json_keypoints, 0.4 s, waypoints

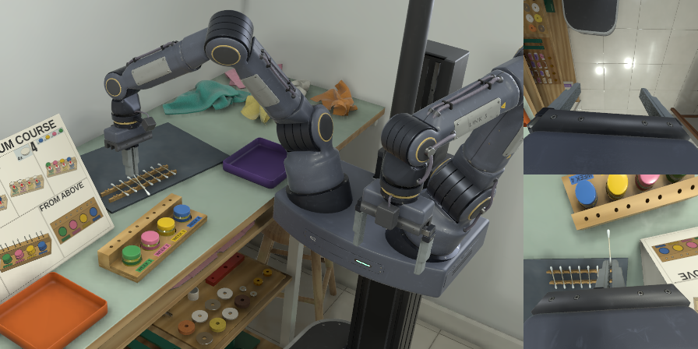R 342 -513 113, 5 11 -99, 100 -2 5, 4. L 396 204 264, 0 0 -100, 0 100 0, 110. Base. Camera 1292 570 977, -69 -50 -52, -61 79 5
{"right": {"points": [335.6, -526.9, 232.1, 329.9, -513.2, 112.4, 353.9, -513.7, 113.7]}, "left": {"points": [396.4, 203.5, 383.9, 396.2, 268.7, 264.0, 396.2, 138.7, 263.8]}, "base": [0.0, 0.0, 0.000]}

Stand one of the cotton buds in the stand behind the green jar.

{"right": {"points": [410.4, -420.6, 245.8, 408.8, -458.1, 131.4, 429.0, -456.9, 132.5]}, "left": {"points": [396.4, 203.8, 383.6, 396.1, 268.9, 263.7, 396.2, 138.9, 263.6]}}
